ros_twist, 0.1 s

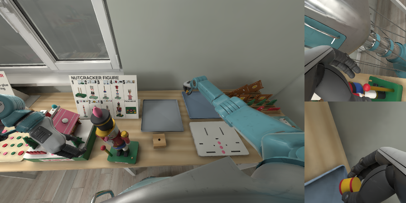R 627 -478 54, 4 -34 -94, 99 13 0, 25, tips 15 27 124, 24 66 126, 6 67 125. L 317 212 232, 15 -28 -95, 82 57 -4, 50, tips 15 -14 124, 24 -79 125, 7 -79 125. Base. Head -16 48. Camera 111 -22 624, 64 -18 -74, -28 -96 0

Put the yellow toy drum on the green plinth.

right_twist: {linear: {x: -0.018, y: 0.015, z: 0.018}, angular: {x: 0.00, y: 0.00, z: 0.00}}
right_gripper: {position: 0.010}
right_thumb: {thumb_x: 0.000, thumb_y: 0.000, thumb_z: 0.000}
right_index: {index_x: 0.000, index_y: 0.000, index_z: 0.000}
right_middle: {middle_x: 0.000, middle_y: 0.000, middle_z: 0.000}
left_twist: {linear: {x: 0.000, y: 0.000, z: 0.000}, angular: {x: 0.00, y: 0.00, z: 0.00}}
left_gripper: {position: 0.051}
left_thumb: {thumb_x: 0.000, thumb_y: 0.000, thumb_z: 0.000}
left_index: {index_x: 0.000, index_y: 0.000, index_z: 0.000}
left_middle: {middle_x: 0.000, middle_y: 0.000, middle_z: 0.000}
cmd_vel: {linear: {x: 0.000, y: 0.000}, angular: {z: 0.00}}
head: {pan: 0.00, tilt: 0.00}
